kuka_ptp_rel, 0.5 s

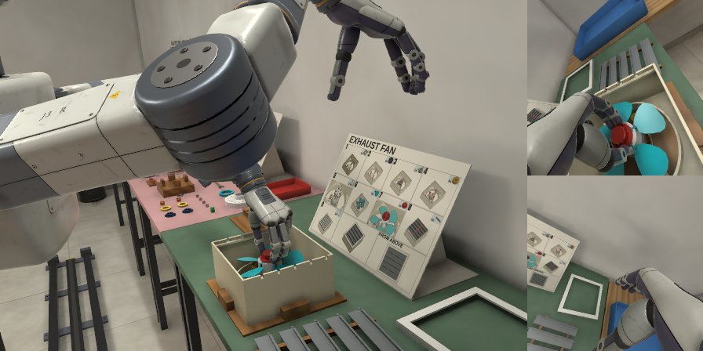R joints 100 29 -65 86 -114 99 -129, 622 -123 1259, 0 0 -100, 100 0 0, 96, tips 15 -12 123, 21 106 124, 4 106 125, -13 107 122, -28 104 102. L joints 95 49 -121 112 80 -26 4, 485 123 899, 0 0 -100, -47 88 0, 33, tips 15 -23 124, 24 -70 125, 6 -70 125, -10 -40 64, -22 -41 57. Torso joints 728. Base. Camera 353 -762 1346, 14 95 -29, 98 -17 -8

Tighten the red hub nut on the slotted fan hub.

R: PTP_REL {A1 -0.33, A2 0.29, A3 -0.03, A4 0.38, A5 -0.09, A6 -0.21, A7 0.11}
L: PTP_REL {A1 -13.62, A2 -1.07, A3 14.37, A4 9.05, A5 -37.88, A6 -31.37, A7 61.30}
L: SET_ring({ring_x 0.0, ring_y 0.2, ring_z 1.3})
L: SET_little({little_x 0.9, little_y 2.0, little_z 2.1})
SET_torso({t1 2.7})
